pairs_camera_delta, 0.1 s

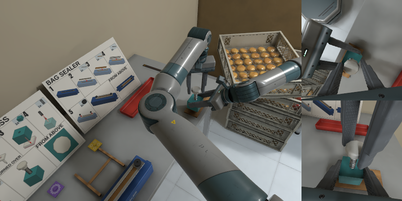R 210 1 964, -58 13 80, 57 -64 51, 57. L 203 -46 911, 12 68 72, -99 8 9, 50. Camera 782, -11 -68 -72

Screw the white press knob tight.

R: position x=+0 y=+0 z=+0 rotation rx=+0.0 ry=+0.0 rz=+0.0 grip=-8 | L: position x=+0 y=+0 z=+0 rotation rx=-4.1 ry=-24.2 rz=-25.7
